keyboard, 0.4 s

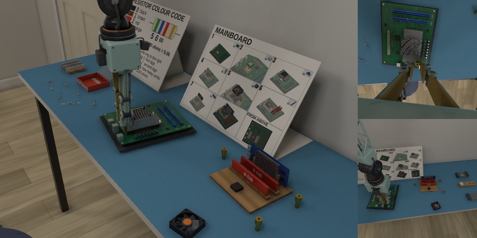R -161 544 934, -2 100 0, 41 1 -91, 22. Camera 632, 0 51 86, 100 0 0

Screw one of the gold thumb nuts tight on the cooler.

> x22
